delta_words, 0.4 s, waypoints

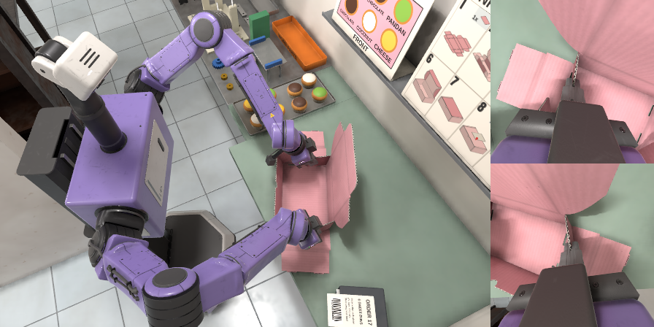R 124 973 357, 40 88 26, 39 10 -92, 2. L 140 972 591, 47 88 10, 13 4 -99, 2. Base. Camera 1018, -7 85 52, 100 8 0

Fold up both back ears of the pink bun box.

R right 1 up 2 away 9 tipnear 1 cw 10 tipleft 4 open 33 L right 5 away 29 tipnear 9 cw 31 tipleft 6 open 33 B500500500
